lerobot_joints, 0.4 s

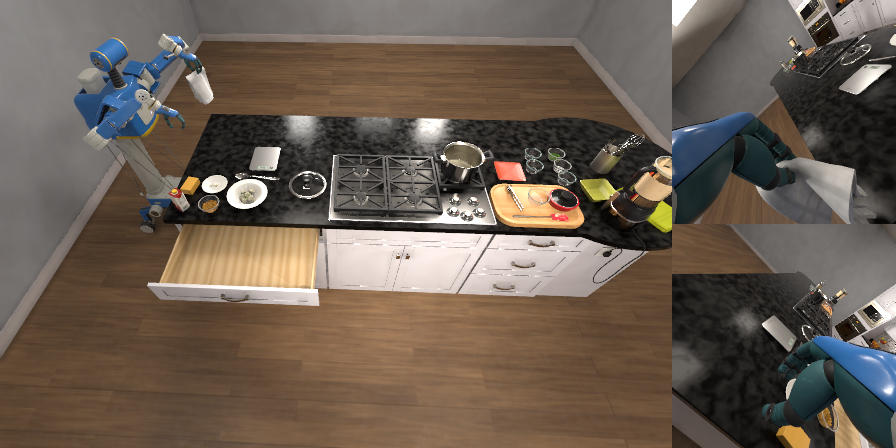R joints 54 98 -20 120 -89 84 -136, 481 -311 1179, 0 -1 -100, 100 -1 0, 50, tips 15 14 124, 21 79 125, 4 79 125. L joints 94 69 -42 119 78 -101 67, 500 149 1257, 18 -1 -98, -98 0 -18, 5, tips 7 -33 125, 21 -50 125, 4 -55 126. Torso joints 579. Base. Camera 1433 -1912 2349, -2 61 -79, 100 2 -1
{"right_j1.pos": 53.8, "right_j2.pos": 98.0, "right_j3.pos": -19.6, "right_j4.pos": 120.4, "right_j5.pos": -88.6, "right_j6.pos": 84.0, "right_j7.pos": -136.5, "right_grip.pos": 52, "right_thumb_x.pos": 14.7, "right_thumb_y.pos": 14.1, "right_thumb_z.pos": 124.1, "right_index_x.pos": 21.5, "right_index_y.pos": 78.8, "right_index_z.pos": 125.4, "right_middle_x.pos": 4.1, "right_middle_y.pos": 79.4, "right_middle_z.pos": 125.1, "left_j1.pos": 93.5, "left_j2.pos": 69.2, "left_j3.pos": -41.8, "left_j4.pos": 119.4, "left_j5.pos": 78.4, "left_j6.pos": -101.0, "left_j7.pos": 67.5, "left_grip.pos": 5, "left_thumb_x.pos": 7.3, "left_thumb_y.pos": -32.6, "left_thumb_z.pos": 124.6, "left_index_x.pos": 21.2, "left_index_y.pos": -49.7, "left_index_z.pos": 125.2, "left_middle_x.pos": 3.7, "left_middle_y.pos": -55.4, "left_middle_z.pos": 126.5, "t1.pos": 579.3, "forward.pos": 0.0, "left.pos": 0.0, "turn_left.pos": 0.0}

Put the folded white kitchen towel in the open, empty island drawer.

{"right_j1.pos": 53.4, "right_j2.pos": 98.4, "right_j3.pos": -19.4, "right_j4.pos": 120.3, "right_j5.pos": -88.4, "right_j6.pos": 83.6, "right_j7.pos": -136.8, "right_grip.pos": 52, "right_thumb_x.pos": 14.8, "right_thumb_y.pos": 14.5, "right_thumb_z.pos": 124.1, "right_index_x.pos": 21.4, "right_index_y.pos": 78.9, "right_index_z.pos": 125.4, "right_middle_x.pos": 4.1, "right_middle_y.pos": 79.0, "right_middle_z.pos": 125.1, "left_j1.pos": 93.8, "left_j2.pos": 68.8, "left_j3.pos": -42.0, "left_j4.pos": 119.3, "left_j5.pos": 78.3, "left_j6.pos": -101.3, "left_j7.pos": 67.7, "left_grip.pos": 0, "left_thumb_x.pos": 16.4, "left_thumb_y.pos": -48.7, "left_thumb_z.pos": 120.9, "left_index_x.pos": 20.3, "left_index_y.pos": -43.3, "left_index_z.pos": 122.2, "left_middle_x.pos": 4.6, "left_middle_y.pos": -48.7, "left_middle_z.pos": 124.0, "t1.pos": 579.3, "forward.pos": 13.6, "left.pos": -65.4, "turn_left.pos": 0.0}
